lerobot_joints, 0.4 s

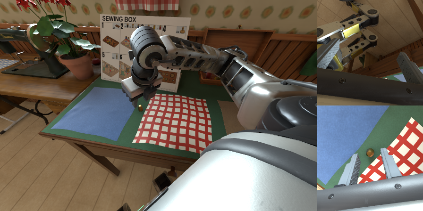R joints 77 49 -65 133 -106 101 72, 379 -155 833, 34 4 -94, 11 -99 0, 40. L joints 69 118 -51 134 133 -94 -81, 191 334 893, -8 -36 -93, 97 -23 0, 110. Torso joints 230. Base. Head -35 46. Camera 106 -46 1104, 57 -40 -72, -57 -82 0
{"right_j1.pos": 77.2, "right_j2.pos": 48.7, "right_j3.pos": -65.3, "right_j4.pos": 133.3, "right_j5.pos": -105.7, "right_j6.pos": 101.5, "right_j7.pos": 72.1, "right_grip.pos": 36, "left_j1.pos": 68.8, "left_j2.pos": 118.5, "left_j3.pos": -50.7, "left_j4.pos": 133.9, "left_j5.pos": 133.4, "left_j6.pos": -94.2, "left_j7.pos": -81.0, "left_grip.pos": 100, "t1.pos": 230.4, "forward.pos": 0.0, "left.pos": 0.0, "turn_left.pos": 0.0, "pan.pos": -35.1, "tilt.pos": 46.0}

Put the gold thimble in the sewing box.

{"right_j1.pos": 75.9, "right_j2.pos": 48.8, "right_j3.pos": -66.1, "right_j4.pos": 133.1, "right_j5.pos": -107.1, "right_j6.pos": 100.3, "right_j7.pos": 71.8, "right_grip.pos": 38, "left_j1.pos": 68.8, "left_j2.pos": 118.5, "left_j3.pos": -50.7, "left_j4.pos": 133.9, "left_j5.pos": 133.4, "left_j6.pos": -94.2, "left_j7.pos": -81.0, "left_grip.pos": 100, "t1.pos": 230.4, "forward.pos": 0.0, "left.pos": 0.0, "turn_left.pos": 0.0, "pan.pos": -35.1, "tilt.pos": 46.0}
